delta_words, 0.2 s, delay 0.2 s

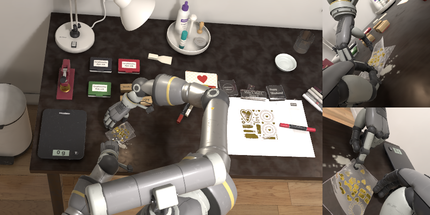R 22 1584 987, -6 100 7, -79 0 -62, 50, tips 13 8 104, 17 70 105, 3 71 105, -11 71 102, -23 73 92. L 14 1602 862, 1 98 19, -2 19 -98, 0, tips 27 -66 79, 24 -91 102, 4 -34 54, -8 -32 50, -18 -32 46. Camera 2360, 10 82 56, 99 -12 0

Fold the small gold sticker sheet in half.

R left 1 down 11 away 1 tipaway 0 open 1t500500500i500500500m500499500r500500500l500500500 L down 4 near 1 tipnear 1t500500500i500503501m500500500r500500500l500501501
